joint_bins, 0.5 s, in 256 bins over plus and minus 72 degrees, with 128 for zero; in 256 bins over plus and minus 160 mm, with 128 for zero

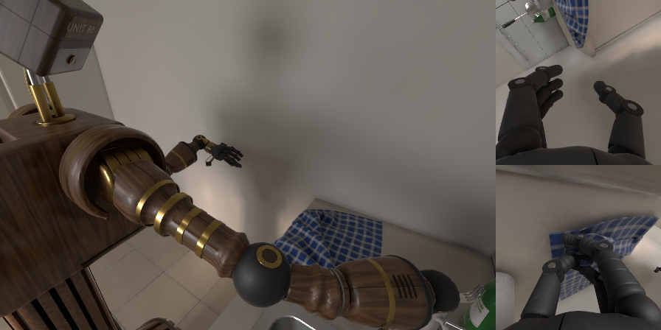R joints -5 75 45 112 -88 -151, 358 -727 942, 22 48 -85, -27 87 42, 0, tips 0 10 138, 23 -14 139, 0 19 152, -23 -13 139. L joints 36 -11 72 -118 85 79, 665 -77 1062, 13 -95 -28, 48 30 -82, 49, tips 0 34 145, 23 -32 147, 0 -32 147, -23 -33 147. Torso joints 807. Camera -137 -731 1569, 72 53 -45, 59 -81 -2

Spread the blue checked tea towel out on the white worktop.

129 128 128 126 127 128 15 128 98 138 128 151 135 128 145 134 128 147 134 128 128 128 128 128 128 100 128 128 128 128 128 128 128 128 128 128 128 128 128
